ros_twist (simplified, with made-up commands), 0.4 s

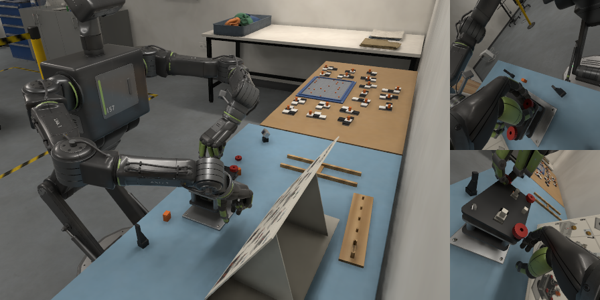R 582 -116 58, 0 0 -100, 11 99 0, 29, tips 15 25 125, 24 69 126, 6 69 126, -10 40 66, -21 39 60. L 457 1 131, 0 -1 -100, 49 87 -1, 15, tips 20 -33 124, 24 -65 126, 5 -61 124, -10 -42 56, -22 -42 51. Base. Camera 930 -748 673, -43 75 -50, 87 49 -2

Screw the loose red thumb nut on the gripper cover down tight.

right_twist: {linear: {x: 0.000, y: 0.000, z: 0.000}, angular: {x: 0.00, y: 0.00, z: 0.00}}
right_gripper: {position: 0.029}
right_thumb: {thumb_x: 0.000, thumb_y: 0.000, thumb_z: 0.000}
right_index: {index_x: 0.000, index_y: 0.000, index_z: 0.000}
right_middle: {middle_x: 0.000, middle_y: 0.000, middle_z: 0.000}
right_ring: {ring_x: 0.000, ring_y: 0.000, ring_z: 0.000}
right_little: {little_x: 0.000, little_y: 0.000, little_z: 0.000}
left_twist: {linear: {x: -0.001, y: 0.001, z: 0.002}, angular: {x: 0.01, y: -0.01, z: -0.02}}
left_gripper: {position: 0.015}
left_thumb: {thumb_x: 0.015, thumb_y: 0.055, thumb_z: 0.018}
left_index: {index_x: 0.005, index_y: -0.042, index_z: 0.012}
left_middle: {middle_x: 0.000, middle_y: -0.023, middle_z: 0.009}
left_ring: {ring_x: 0.000, ring_y: 0.003, ring_z: 0.000}
left_little: {little_x: 0.000, little_y: 0.000, little_z: 0.000}
cmd_vel: {linear: {x: 0.000, y: 0.000}, angular: {z: 0.000}}
